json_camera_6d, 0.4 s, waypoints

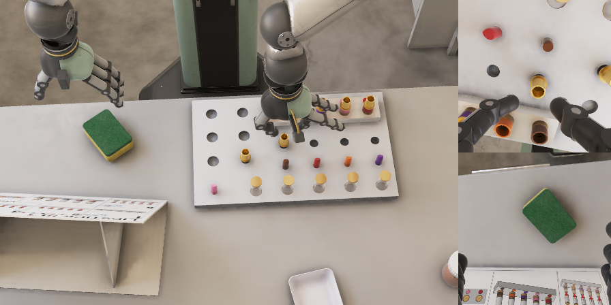R -280 -113 1391, 2 46 89, 100 -3 0, 126, tips 0 -75 145, 23 74 147, 0 74 147, -23 74 147. L 111 -47 1456, 7 45 89, -98 17 -1, 28, tips 0 24 145, 23 -102 129, 0 -22 147, -23 -99 132. Base. Camera 2255, -2 -46 -89
{"right": {"position": [-0.280, -0.113, 1.391], "rotation": [-0.028, -0.888, 0.458, 0.999, -0.034, -0.004], "gripper": 0.126, "thumb": [0.000, -0.075, 0.145], "index": [0.023, 0.074, 0.147], "middle": [0.000, 0.074, 0.147], "ring": [-0.023, 0.074, 0.147]}, "left": {"position": [0.111, -0.047, 1.456], "rotation": [0.159, 0.876, -0.455, -0.985, 0.173, -0.009], "gripper": 0.028, "thumb": [0.000, 0.024, 0.145], "index": [0.023, -0.102, 0.129], "middle": [0.000, -0.022, 0.147], "ring": [-0.023, -0.099, 0.132]}, "base": [0.000, 0.000, 0.000]}

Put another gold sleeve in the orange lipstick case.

{"right": {"position": [-0.280, -0.113, 1.391], "rotation": [-0.029, -0.888, 0.459, 0.999, -0.034, -0.004], "gripper": 0.126, "thumb": [0.000, -0.075, 0.145], "index": [0.023, 0.074, 0.147], "middle": [0.000, 0.074, 0.147], "ring": [-0.023, 0.074, 0.147]}, "left": {"position": [0.110, -0.042, 1.464], "rotation": [0.137, 0.880, -0.455, -0.988, 0.155, 0.001], "gripper": 0.028, "thumb": [0.000, 0.023, 0.145], "index": [0.023, -0.102, 0.129], "middle": [0.000, -0.023, 0.147], "ring": [-0.023, -0.101, 0.131]}, "base": [0.000, 0.000, 0.000]}
